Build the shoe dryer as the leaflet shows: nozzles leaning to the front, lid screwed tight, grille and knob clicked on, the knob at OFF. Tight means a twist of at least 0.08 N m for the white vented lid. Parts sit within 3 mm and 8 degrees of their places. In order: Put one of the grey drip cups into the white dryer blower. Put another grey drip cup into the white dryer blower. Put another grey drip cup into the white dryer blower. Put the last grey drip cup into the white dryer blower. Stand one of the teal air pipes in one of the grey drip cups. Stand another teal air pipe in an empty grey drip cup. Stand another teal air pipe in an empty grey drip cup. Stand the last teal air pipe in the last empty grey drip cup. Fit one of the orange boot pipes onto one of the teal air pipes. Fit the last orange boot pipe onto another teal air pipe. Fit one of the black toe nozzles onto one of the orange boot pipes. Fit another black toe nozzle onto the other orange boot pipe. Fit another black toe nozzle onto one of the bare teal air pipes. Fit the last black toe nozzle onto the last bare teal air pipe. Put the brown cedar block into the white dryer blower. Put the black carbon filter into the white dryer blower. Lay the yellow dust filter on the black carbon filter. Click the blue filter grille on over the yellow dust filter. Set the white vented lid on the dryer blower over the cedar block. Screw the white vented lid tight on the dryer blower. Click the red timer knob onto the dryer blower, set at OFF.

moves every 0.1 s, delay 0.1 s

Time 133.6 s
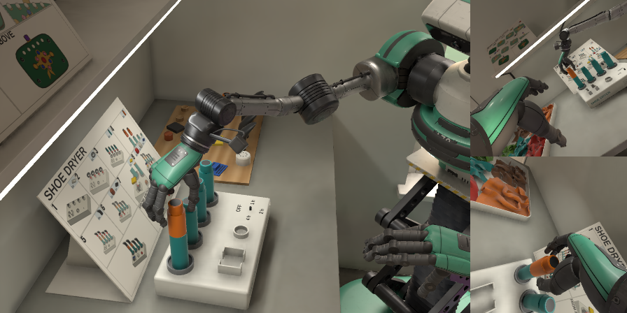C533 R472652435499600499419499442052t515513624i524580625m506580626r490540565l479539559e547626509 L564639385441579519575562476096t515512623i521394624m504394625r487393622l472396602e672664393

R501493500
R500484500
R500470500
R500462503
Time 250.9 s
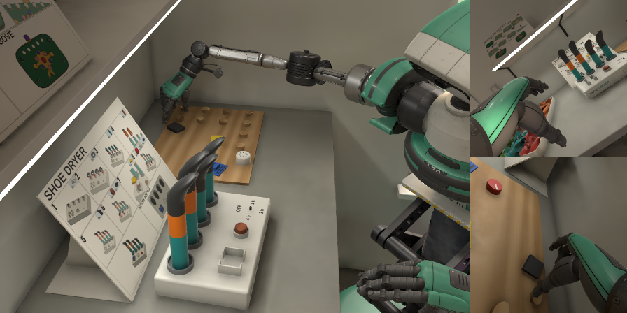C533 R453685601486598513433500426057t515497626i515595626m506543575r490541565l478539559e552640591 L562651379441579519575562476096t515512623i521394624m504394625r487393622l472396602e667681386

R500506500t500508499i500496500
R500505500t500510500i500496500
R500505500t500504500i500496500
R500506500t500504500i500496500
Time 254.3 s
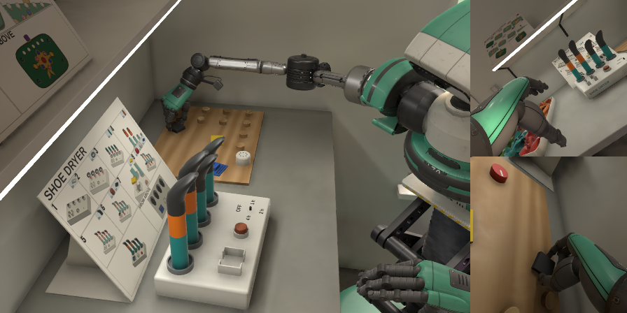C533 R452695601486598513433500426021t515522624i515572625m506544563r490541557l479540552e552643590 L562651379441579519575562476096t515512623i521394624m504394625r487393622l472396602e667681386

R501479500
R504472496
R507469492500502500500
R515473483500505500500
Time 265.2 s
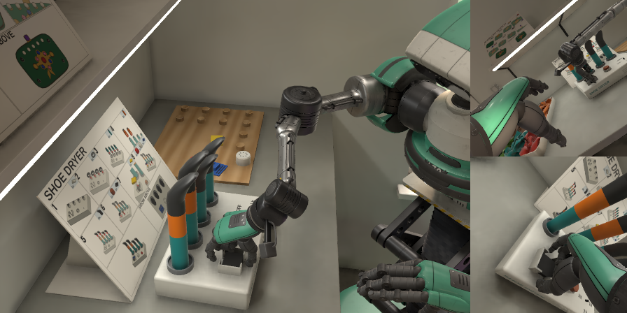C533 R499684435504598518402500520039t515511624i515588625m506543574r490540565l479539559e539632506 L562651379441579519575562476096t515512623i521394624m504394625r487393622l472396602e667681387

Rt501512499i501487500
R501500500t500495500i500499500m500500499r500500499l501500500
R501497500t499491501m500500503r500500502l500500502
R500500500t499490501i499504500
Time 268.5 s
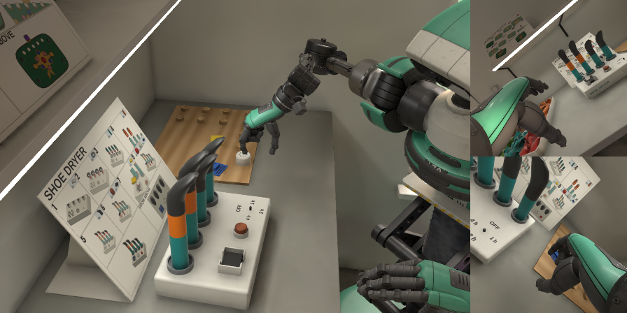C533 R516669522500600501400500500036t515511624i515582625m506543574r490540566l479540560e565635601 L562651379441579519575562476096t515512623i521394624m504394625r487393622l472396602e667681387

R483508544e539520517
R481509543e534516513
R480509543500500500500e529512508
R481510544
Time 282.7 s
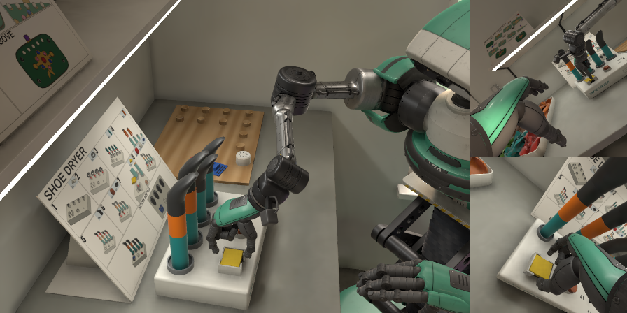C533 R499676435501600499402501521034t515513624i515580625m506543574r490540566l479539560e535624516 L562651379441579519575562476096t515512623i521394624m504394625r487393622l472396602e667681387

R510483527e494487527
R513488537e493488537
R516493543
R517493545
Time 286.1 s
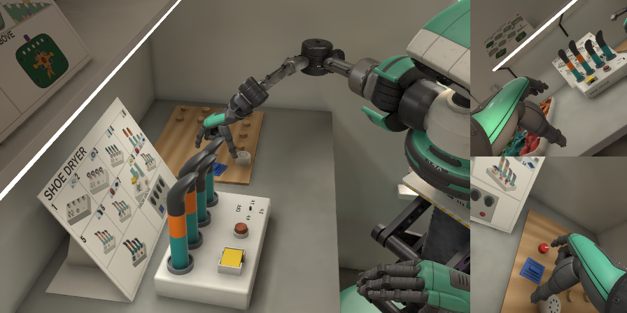C533 R487682541499600500410500544072t515488623i515606623m506543574r490540566l479539560e562635599 L562651379441579519575562476096t515512623i521394624m504394625r487393622l472396602e668681387

Ri507500501m499527544
Ri507500501m500551544
Rm501557526
Rm502534506
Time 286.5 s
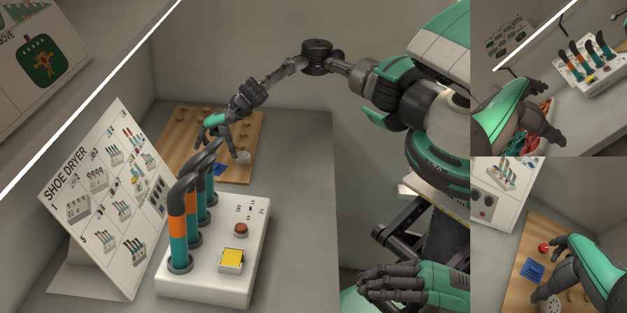C533 R487682541499600500410500544089t515488623i523605624m505579624r490540566l479539560e562635599 L562651379441579519575562476096t515512623i521394624m504394625r487393622l472396602e668681387

Rm501518499
Rm500506499
Rt500503501i500497501m500501500
R500501500i500495502m500496500
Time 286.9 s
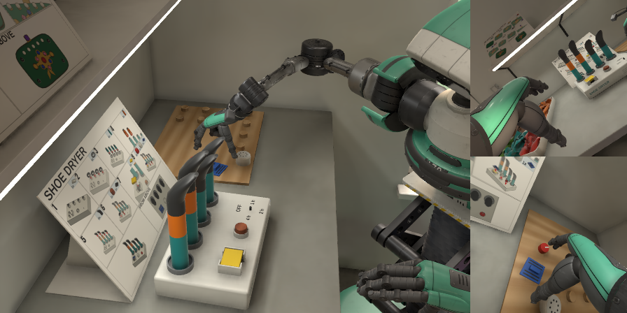C533 R487682541499600500410500544096t515488623i524606624m506606625r490540566l479539560e562635599 L562651379441579519575562476096t515512623i521394624m504394625r487393622l472396602e668681387

R501502500t500507502i500493502m500493500r500500497l500501498
R501504500t500503500i500494500m500496500r501500500l500501500
R500505500t500506500m500494500r500500501
R500506499t499509500i500493499m500490500
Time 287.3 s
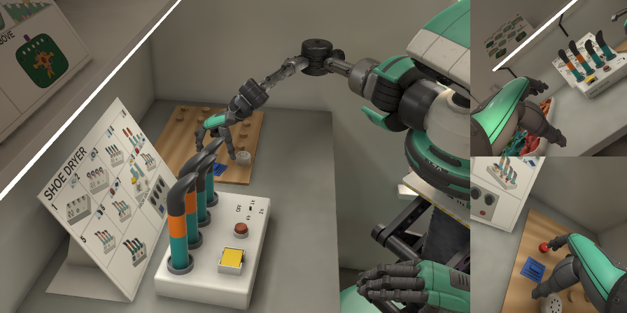C533 R487683541499600500410500544089t516494625i524597626m506599625r490540565l478539559e562635599 L562651379441579519575562476096t515512623i521394624m504394625r487393622l472396602e668681387

R500505499t499512500i500490500m500488500
R500505500t500504500i500497500m500498500r500500499
R500505500i500499500m500499500r500500499
R500505500t500503500i500495500m500495500r500501500
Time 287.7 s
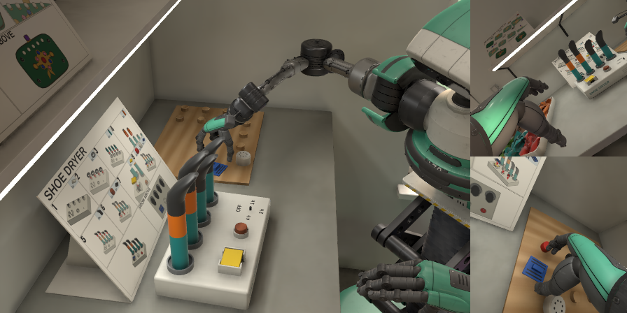C533 R487686541499600500410500544072t515504625i524590625m506590625r490540566l478540560e562635599 L562651379441579519575562476096t515512623i521394624m504394625r487393622l472396602e668681387

R500505500t500510500i500488500m500488500r500500501
R500506500t500511500i500488500m500488500
R500506500t500511500i500488500m500488500
R500505500t500510500i500489500m500489500
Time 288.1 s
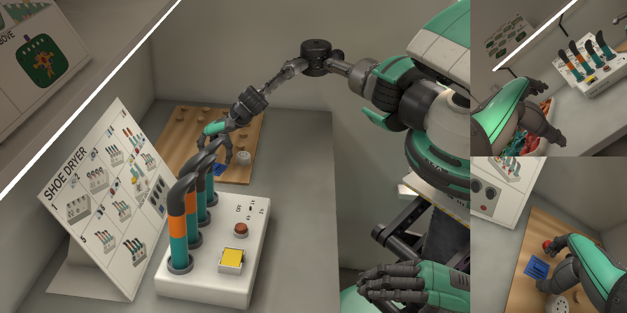C533 R487688541499600500410500544052t515512625i524579625m506579625r490540566l478540560e562635599 L562651379441579519575562476096t515512623i521394624m504394625r487393622l472396602e668681387

R500505501t500510500i500495500m500495500
R500506501t500508500i500495500m500495500
R500506500t500502499m500497499r500500499
R501506500i500498500m500498500
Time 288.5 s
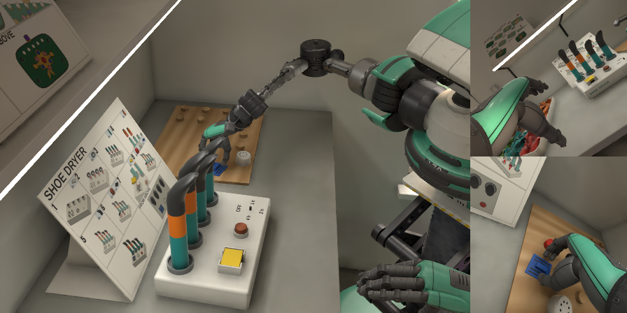C533 R487691541499600500410500544033t515523625i524570626m506570625r490540567l478540560e562635599 L562651379441579519575562476096t515512623i521394624m504394625r487393622l472396602e668681387

R501505500t500501500i500499500
R501505500t500500501
R500503500i500499500
R500502500t500505499i500497499m500497499r500500499l501500499
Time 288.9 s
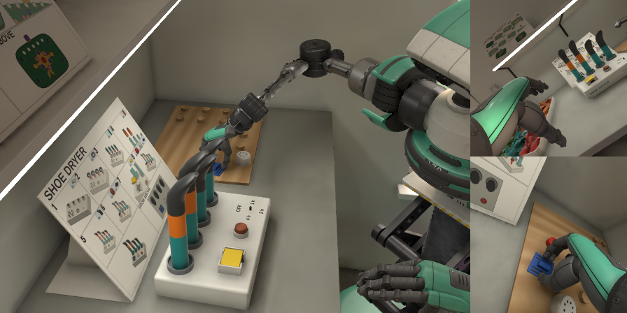C533 R487693541500600500410500544031t515523625i524569625m506569625r490540566l478540560e562636599 L562651379441579519575562476096t515512623i521394624m504394625r487393622l472396602e668681387

Rt500503500i500499500m500499500r500500501l500499500
Rt500502500i500501500r500500501
hold
Ri500501500
Rt500502500i500498500m500499500
R500501500t500504499i500498500r500500499
R500502500t500502500i500499500
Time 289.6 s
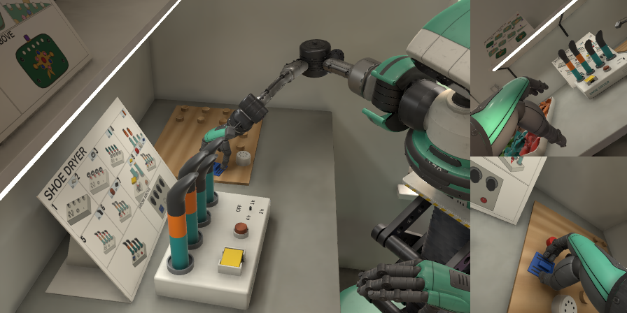C533 R487693541499600500410500544028t515526625i524568625m506568625r490540566l478539560e562636599 L562651379441579519575562476096t515512623i521394624m504394625r487393622l472396602e668681387

Rt500505500i500495500m500495500
hold
Rt500504500i500495500m500495500
Rt500505500i500495500m500495500r500500501
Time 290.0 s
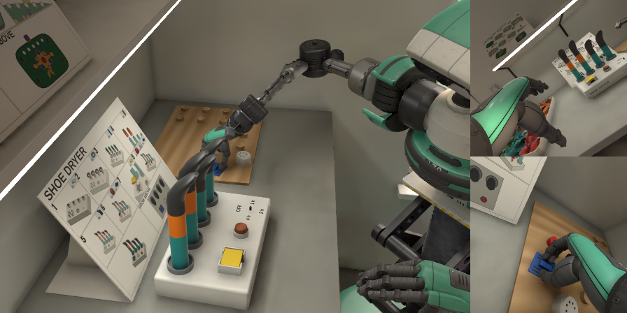C533 R487694541499600500410500544018t515531624i524564625m506564625r490540566l478539560e562636599 L562651379441579519575562476096t515512623i521394624m504394625r487393622l472396602e668681387

Ri500495500m500495500
Rt500504500i500495500m500495500
Rt499500500i500494500m500497500
Rt500507498i499497499m500497499r500500499
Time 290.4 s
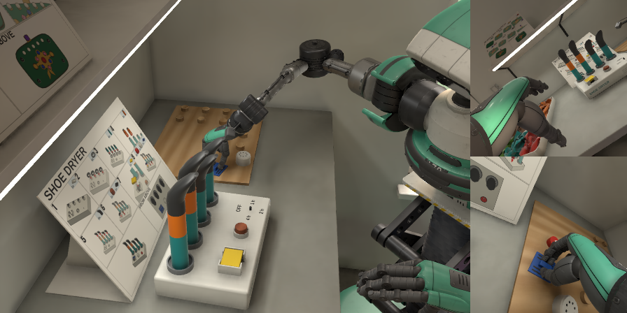C533 R487694541499600500410500544010t515534625i524559626m506559626r490540566l478539560e562636599 L562651379441579519575562476096t515512623i521394624m504394625r487393622l472396602e668681387

Rt501516494i499494497m500494496r500500497l501501498
Rt503524491i498492496m499492495
Rm499491495r500500497l501501497
Rt502521492i498490496m499490496r500500497
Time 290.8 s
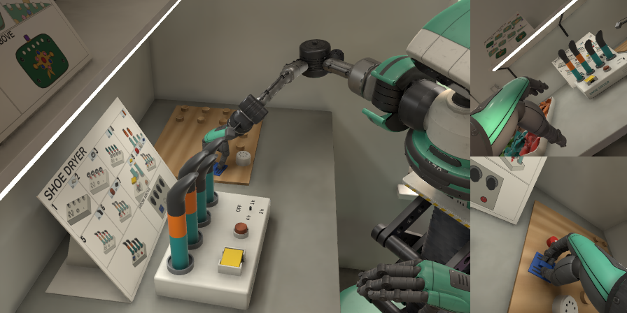C533 R487694541499600500410500544007t515536624i524558625m506558625r490540564l479539558e562636599 L562651379441579519575562476096t515512623i521394624m504394625r487393622l472396602e668681387

Rr500500497l500500498
Rr500500497l500500498
hold
R500497500r500500497l500501498
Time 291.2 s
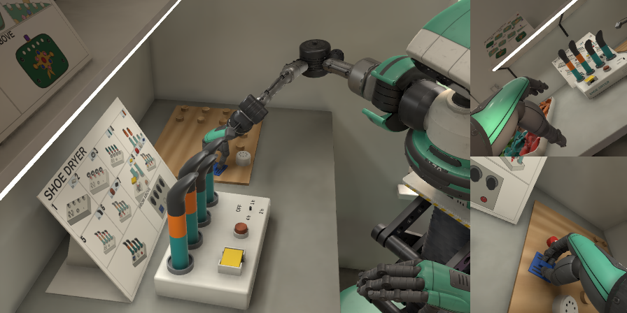C533 R487694541499600500410500544007t515536624i524558625m506558625r490540560l479540555e562636599 L562651379441579519575562476096t515512623i521394624m504394625r487393622l472396602e668681387

R500494500
R500488500r500501498l500501498
R500481500
R501472500
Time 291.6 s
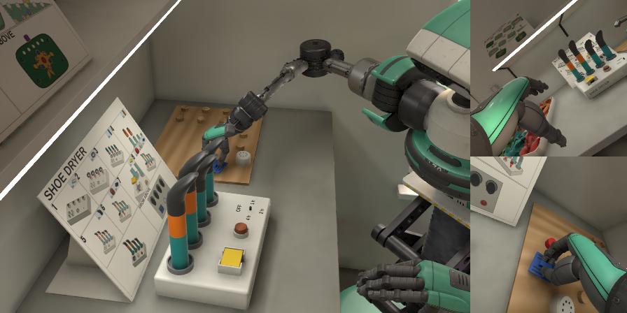C533 R487691541499600500410499544007t515536624i524558625m506558625r490540558l478541553e562635599 L562651379441579519575562476096t515512623i521394624m504394625r487393622l472396602e668681387

R502466499r500501499l500501498
R509467491
R518471481
R525479474m500490495r499501499
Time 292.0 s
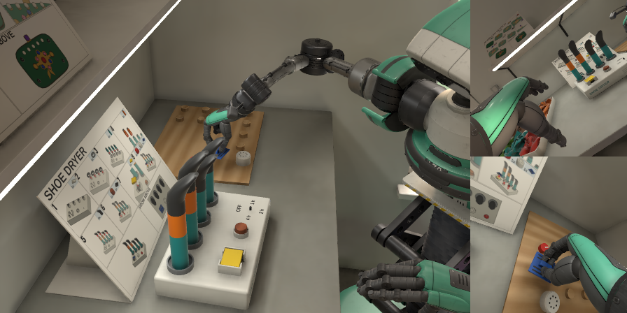C533 R490678538499600500410499544007t515536624i524558625m506558625r490541557l478542551e562634599 L562651379441579519575562476096t515512623i521394624m504394625r487393622l472396602e668681387

R528485470
R530489468
R531489468
R530489467e481490481
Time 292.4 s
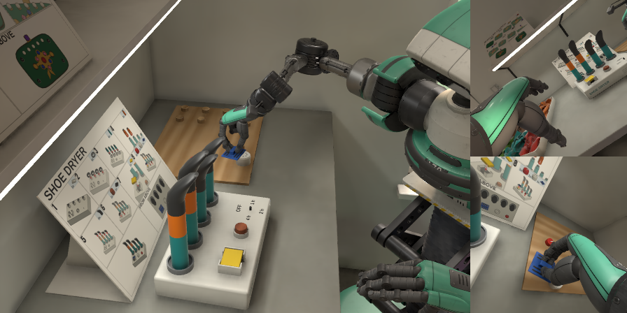C533 R502671526499600500410499544007t515536624i524557625m507558625r490542556l478542551e557633595 L562651379441579519575562476096t515512623i521394624m504394625r487393622l472396602e668681387

R528489465e478487477
R524490462500499499500
R520493460501498499500
R512494458500497499500
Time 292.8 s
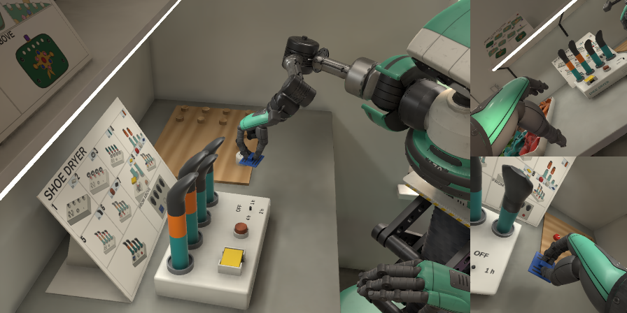C533 R512667511499600500410499543007t515536624i524557625m507558625r490542556l478542551e548628586 L562651379441579519575562476096t515512623i521394624m504394625r487393622l472396602e668681387

R506496457500497500500
R501498457500497500500e481490461
R497500457500496500500e485487461
R494501457499496500500e489484462
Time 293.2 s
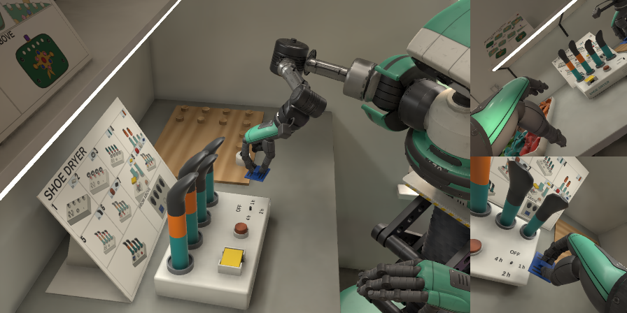C533 R514666492499600501408499539007t515536624i524557625m507558625r490542556l478542551e538624570 L562651379441579519575562476096t515512623i521394624m504394625r487393622l472396602e668680387

R493501456499496500500e491487462
R493500456499496501500
R493501457499495501500
R492503457500495501500
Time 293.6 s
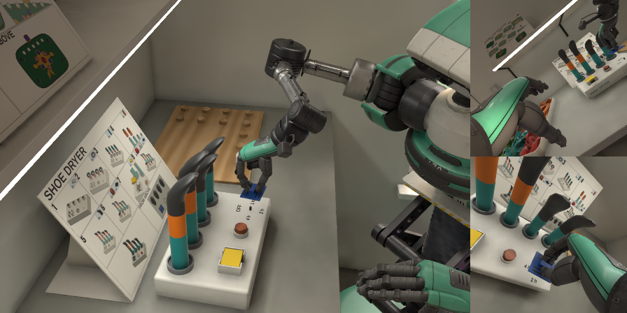C533 R511666474499600501406499534007t515536624i524557625m507558625r490542556l478542551e534619553 L562651379441579518575562476096t515512623i521394624m504394625r487393622l472396602e668680387

R491502457500496501500
R492502456499496501500t503521492r500501499
R492503457499496500500e502500463
R493502459499496500500e504499464
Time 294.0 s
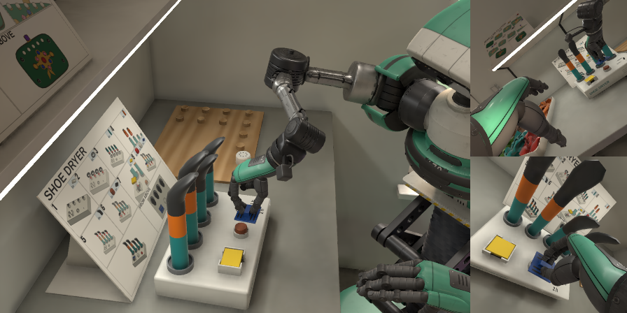C533 R507667456499600501404499528007t515536624i524557625m507558625r490543556l478542551e533619536 L562651379441579519575562476096t515512623i521394624m504394625r487393622l472396602e668680387

R493502460499496501500e506501465
R492501464499496501500
R492504470499497501500
R490509480499498501500
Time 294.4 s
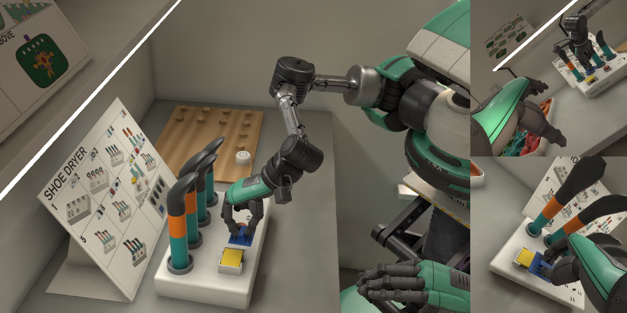C533 R504668439499600500403499523007t516536624i524557625m507558625r490543556l478542551e535619521 L562651379441579519575562476096t515512623i521394624m504394625r487393622l472396602e668680387

R488513488500498501500
R490514496
R493512500
R497509501
